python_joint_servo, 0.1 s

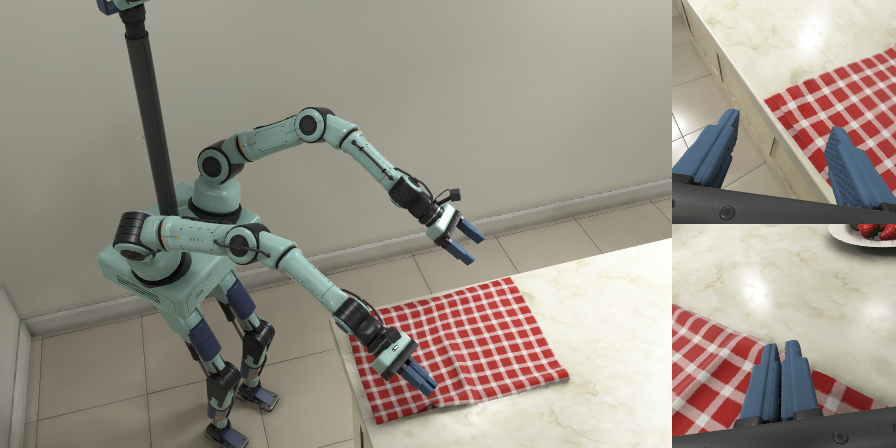R joints -21 74 -57 42 -125 -7 -20, 774 -180 957, 90 -13 -41, -14 -99 0, 6. L joints 7 47 14 65 -84 20 -120, 710 224 995, 83 7 -55, 8 -100 0, 73. Torso joints 328. Camera 1092 -1016 2235, -40 63 -67, 86 50 -4
right.servo_j([-0.361, 1.299, -0.997, 0.735, -2.178, -0.118, -0.351])
right.gripper.move(0.006)
left.servo_j([0.120, 0.817, 0.249, 1.136, -1.474, 0.351, -2.093])
left.gripper.move(0.073)
torso.move(0.328)

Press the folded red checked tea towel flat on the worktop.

right.servo_j([-0.538, 1.096, -0.925, 1.105, -2.200, -0.053, -0.456])
right.gripper.move(0.015)
left.servo_j([0.146, 0.736, 0.281, 1.236, -1.410, 0.381, -2.155])
